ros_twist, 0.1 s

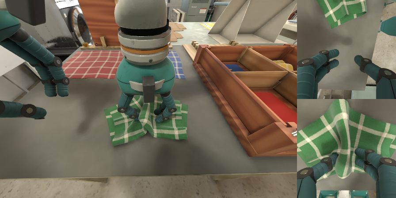R 318 2 21, 0 -1 -100, 9 -100 1, 33, tips 0 -25 146, 12 24 147, -12 24 147. L 299 174 101, 0 0 -100, -100 -2 0, 30, tips 0 24 146, 12 -23 147, -12 -23 147. Base. Head 0 48. Camera 187 0 226, 67 0 -74, 0 -100 0

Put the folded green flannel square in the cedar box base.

right_twist: {linear: {x: 0.000, y: 0.000, z: 0.000}, angular: {x: 0.00, y: 0.00, z: 0.00}}
right_gripper: {position: 0.024}
right_thumb: {thumb_x: 0.000, thumb_y: 0.015, thumb_z: 0.000}
right_index: {index_x: 0.000, index_y: -0.015, index_z: 0.000}
right_middle: {middle_x: 0.000, middle_y: -0.015, middle_z: 0.000}
left_twist: {linear: {x: 0.000, y: 0.000, z: 0.000}, angular: {x: 0.00, y: 0.00, z: 0.00}}
left_gripper: {position: 0.031}
left_thumb: {thumb_x: 0.000, thumb_y: 0.000, thumb_z: 0.000}
left_index: {index_x: 0.000, index_y: 0.000, index_z: 0.000}
left_middle: {middle_x: 0.000, middle_y: 0.000, middle_z: 0.000}
cmd_vel: {linear: {x: 0.000, y: 0.000}, angular: {z: 0.00}}
head: {pan: 0.00, tilt: 0.00}
